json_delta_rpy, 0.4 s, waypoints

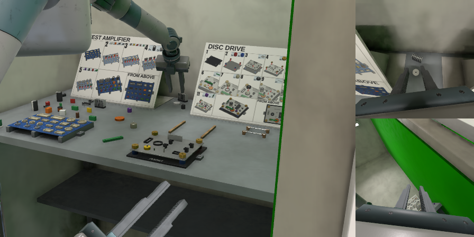R 221 -214 170, 81 36 46, 59 -43 -69, 30. L 597 830 68, 27 42 -86, 85 -53 0, 40. Base. Camera 23 -802 512, 32 89 -31, 94 -33 1

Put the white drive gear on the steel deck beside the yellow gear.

{"right": {"position": {"x": 0.0, "y": 0.1, "z": 0.0}}, "left": {"position": {"x": 1.0, "y": 1.6, "z": -48.9}, "rotation": {"roll": -0.1, "pitch": 0.1, "yaw": -0.5}}, "base": {"forward": -0.1, "left": 0.1, "turn_left": 0.0}}
